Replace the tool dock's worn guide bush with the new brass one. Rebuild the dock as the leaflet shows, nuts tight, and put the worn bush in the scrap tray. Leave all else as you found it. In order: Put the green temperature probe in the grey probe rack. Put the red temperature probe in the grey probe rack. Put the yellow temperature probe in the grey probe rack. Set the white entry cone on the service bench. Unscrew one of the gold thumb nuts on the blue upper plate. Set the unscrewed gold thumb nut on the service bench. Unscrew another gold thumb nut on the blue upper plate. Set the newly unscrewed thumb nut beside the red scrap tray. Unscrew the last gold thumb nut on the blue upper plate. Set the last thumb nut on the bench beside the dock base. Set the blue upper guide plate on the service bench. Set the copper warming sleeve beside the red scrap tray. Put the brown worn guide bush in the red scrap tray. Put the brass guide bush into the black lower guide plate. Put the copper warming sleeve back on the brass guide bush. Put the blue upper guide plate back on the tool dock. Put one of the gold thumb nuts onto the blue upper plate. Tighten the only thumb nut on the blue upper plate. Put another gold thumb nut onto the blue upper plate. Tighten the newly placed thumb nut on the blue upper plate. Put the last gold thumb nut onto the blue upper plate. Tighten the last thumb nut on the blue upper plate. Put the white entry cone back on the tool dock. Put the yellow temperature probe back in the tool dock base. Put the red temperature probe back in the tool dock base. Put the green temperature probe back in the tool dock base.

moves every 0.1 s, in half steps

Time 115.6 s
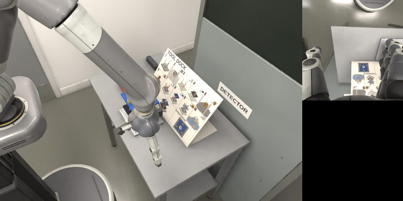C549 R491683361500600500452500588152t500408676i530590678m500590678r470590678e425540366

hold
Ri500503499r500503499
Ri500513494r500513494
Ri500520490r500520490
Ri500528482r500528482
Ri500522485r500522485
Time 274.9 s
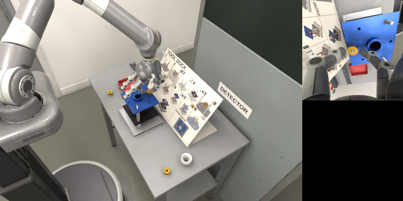C549 R494696441500600500402500482033t500470676i530625657m500528678r470625657e410579459

R500512500500602500500
R501508499500562500500
R500504500500520500500
hold
hold
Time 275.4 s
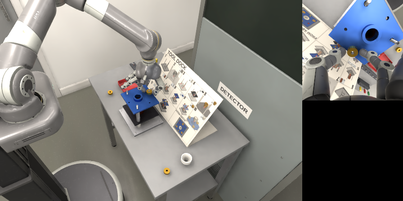C549 R494698441500600500405500531033t500470676i530625657m500528678r470625657e407587464

hold
hold
R501500499
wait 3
Rt500505500m500495500
hold
Rt500505500m500495500
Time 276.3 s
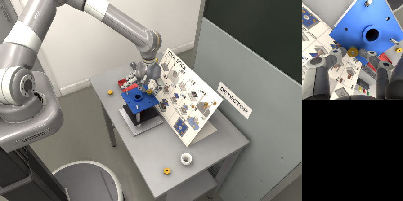C549 R494698441500600500405500531028t500473676i530625657m500525678r470625657e407587464

Rt500508498i500498501m500489497r500498502
Rt500515494i500495505m500477491r500494505
Rt500510496i500493506m500485494r500491508
Rt500505498i500492506m500492497r500492507
Rt500504499i500492506m500494498r500492506
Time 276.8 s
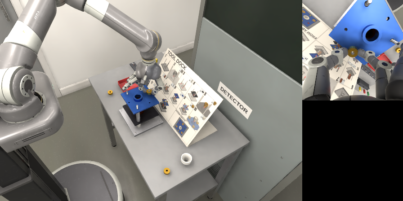C549 R494698441500600500405500531021t500477675i530617664m500522677r470617664e407587464

Rt500504499i500492506r500492506
Ri500492505m500492497r500493505
Rt500506498i500492505m500491497
Ri500514489r500508494
R501500499i500518484r500508494
Ri500518484
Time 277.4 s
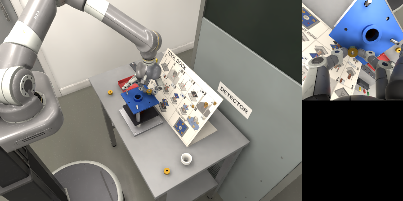C549 R494698441500600500405500531021t500476675i530624658m500522677r470610669e408587464

Ri500507493r500508494
Ri500500499
Ri500497503r500508494
Ri500496504r500508493
hold
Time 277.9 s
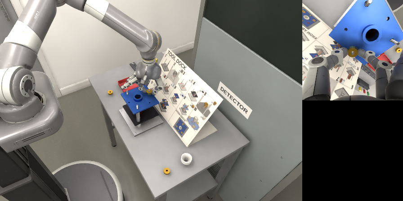C549 R494698441500600500405500531021t500476675i530625657m500522677r470619662e408587464

hold
hold
R500500500500452500500
R499500499500406500500
R500500497500390500500
R501500499500390500500
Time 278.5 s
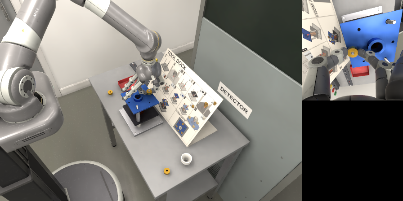C549 R494698441500600500407500464021t500477675i530625657m500522677r470619662e411579459

R501498499500390500500
R501498499500390500500
R501500499500390500500
R501500499500390500500
R501498499500390500500
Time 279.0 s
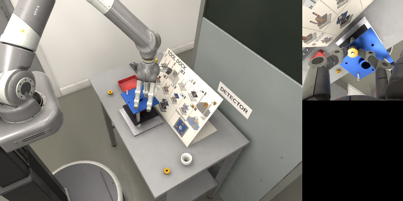C549 R494698441500600500486500401021t500476675i530625657m500521677r470619662e418565448

R501500499500390500500
R503500497500390500500
R501498499501390501500
R503500500501390501500e528478460
R503500500500392500500
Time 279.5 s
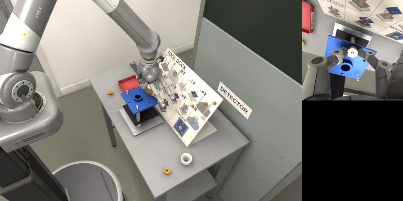C549 R494698441500600500580500440021t500476675i530625657m500521677r470619662e426557435

R503498500500390500500
R503500500500390500500r500507493
R501500501500390500500
R501498501500392500500
R500500500500392500500r500507493
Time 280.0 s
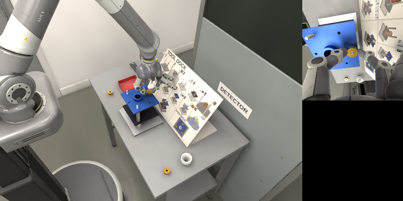C549 R494698441501600500591500541021t500475675i530625657m500521677r470621660e433552424

R500500500501390501500
R500500500500390503500
R500500500499390501500
R500500500500390500500
R500500500500392500500e518498469
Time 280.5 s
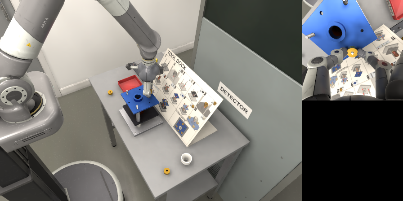C549 R494698441500600500508500600021t500476675i530625657m500521677r470622659e440551413

R500500500500392500500
R500500500500390500500
R500500500501390501500
R500500500501390501500
R500500500500390500500
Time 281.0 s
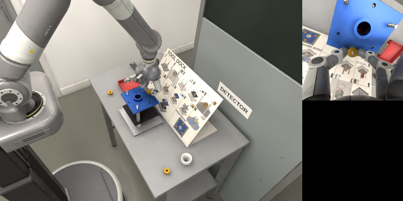C549 R494698441500600500417500556021t500476675i530625657m500521677r470622659e446551403

R499500499500390500500e516504471
R500500497500390500500
R501500499500398500500
R501500499500438500500
R501500499500480500500
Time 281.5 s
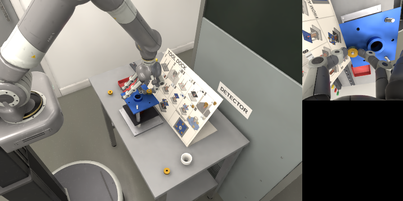C549 R494698441500600500402500479021t500477675i530625657m500522677r470622659e450552395

hold
hold
R501498499t500503499m500495499r500503497
R500496500500510500500t500499500i500501500m500499500r500501500
R500490500500550500500t500498500m500501500
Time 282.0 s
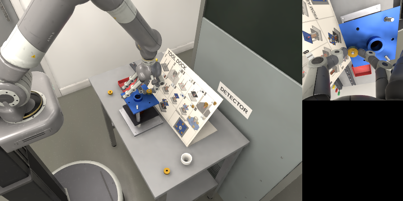C549 R494697441500600500401500485023t500476675i530625657m500523678r470622660e450552395

R500484500500594500500t500497500m500503500r500501499
R500486500500614500500t500496500m500503499r500500501
R500492500500616500500r500501500
R500496500500614500500m500502500
R500498500500614500500t500498500r500502498e476496542
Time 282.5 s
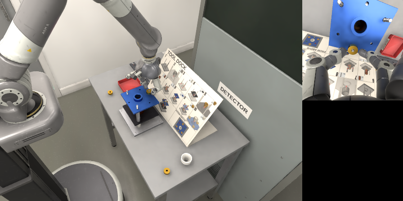C549 R494695441500600500440500580030t500472675i530625657m500526677r470622660e444549403

R500500500499614501500
R499500501500616500500m500501500r500502498
R500500500500616500500
R501500499500614500500r500501499
R500500500500614500500
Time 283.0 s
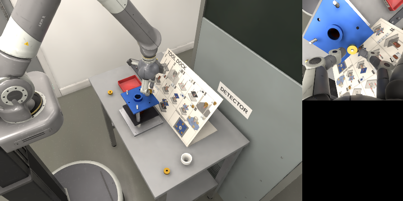C549 R494695441500600500546500589032t500471675i530625657m500527678r470624657e438549413

R499500499499614501500
R499500499499614501500
R500500500500614500500e473510544
R500500500499612499500
R500500500499614499500
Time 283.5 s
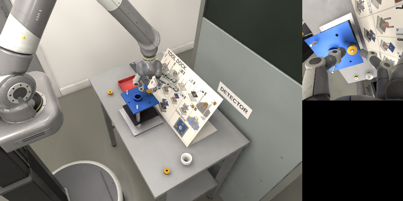C549 R494695441500600500600500498033t500471675i530625657m500527678r470624657e431551425

R500500500500614500500
R499500499500614500500
R499500499500614500500
R500500500500614500500
R500502500499614499500
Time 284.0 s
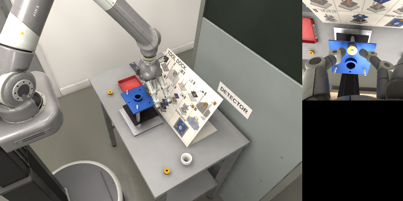C549 R494694441500600500542500409033t500471675i530625657m500527678r470624657e424556436

R500502500499614499500
R499500501500614500500e467536550
R500500500500614500500
R500506500500614500500
R500512500500614500500
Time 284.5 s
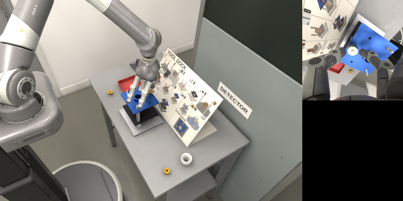C549 R494695441500600500438500422033t500471675i530625657m500527678r470624657e416566449

R500514500500614500500
R500514500500606500500
R500508500500566500500
hold
R499500499500502500500
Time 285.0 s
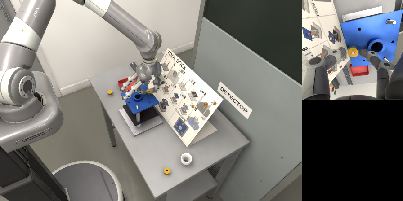C549 R494697441500600500404500474033t500471675i530625657m500527678r470624657e411577458

hold
R500500500
Rt500503500m500497500
Rt500504500m500496500
hold
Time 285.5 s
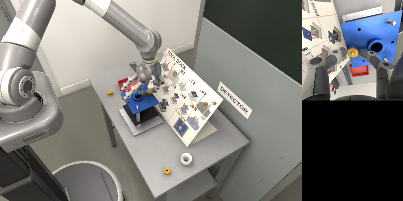C549 R494697441500600500404500474028t500473675i530625657m500524678r470624657e411577458

Rt500504500m500496500
Rt500504500m500496500
Rt500499500m500499500
Rt500512496i500497502m500481493r500497503
Rt500524489i500494505m500463481r500493506
Rt500531485i500493506m500455474
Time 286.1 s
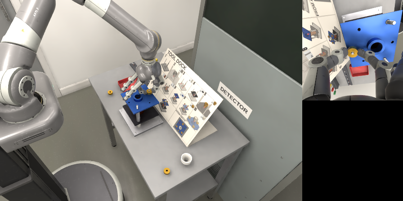C549 R494698441500600500404500474019t500477675i530621660m500520677r470620661e411577458

Rt500528486i500492506m500458476r500492506
Rt500528487i500492506m500458477r500492506
Rt500527488i500492506m500459478r500492506
Rt500526488i500492505r500492505
Ri500492505m500460479r500492505
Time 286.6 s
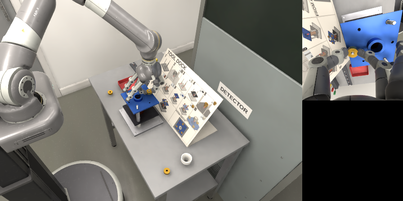C549 R494698441500600500404500473019t500478674i530609669m500520677r470614665e412577458

Ri500492505r500492505
Ri500492505m500461479r500492505
Rt500526489i500492505
hold
hold
